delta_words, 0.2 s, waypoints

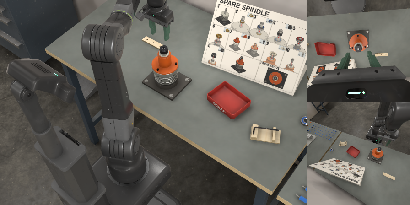R -67 1061 1172, 0 100 0, -78 0 63, 54. Base. Camera 1349, -7 78 62, 100 9 0

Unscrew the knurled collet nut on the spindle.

R right 4 down 7 away 2 cw 15 close 4 B500500500
